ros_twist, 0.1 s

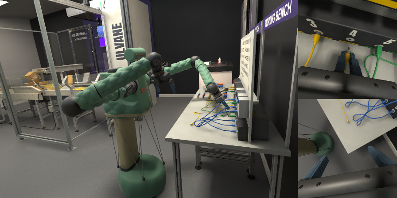R 521 -450 1164, 13 40 -91, 95 -30 0, 110. L 864 94 894, 59 0 -81, 1 -100 0, 13. Base. Camera 859 -1398 1374, -42 87 -24, 91 41 -10

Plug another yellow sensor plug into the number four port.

right_twist: {linear: {x: 0.000, y: 0.000, z: 0.000}, angular: {x: 0.00, y: 0.00, z: 0.00}}
right_gripper: {position: 0.110}
left_twist: {linear: {x: 0.049, y: -0.005, z: -0.011}, angular: {x: 0.08, y: -0.10, z: 0.00}}
left_gripper: {position: 0.000}
cmd_vel: {linear: {x: 0.000, y: 0.000}, angular: {z: 0.00}}
